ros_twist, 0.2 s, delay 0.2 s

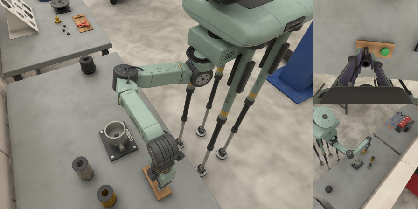R 636 301 929, 0 0 -100, 0 -100 0, 21. Base. Camera 801 516 1688, -36 -53 -77, -83 55 0

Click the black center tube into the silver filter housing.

twist: {linear: {x: 0.000, y: 0.000, z: 0.017}, angular: {x: 0.00, y: 0.00, z: 0.00}}
gripper: {position: 0.000}
cmd_vel: {linear: {x: 0.000, y: 0.000}, angular: {z: 0.00}}
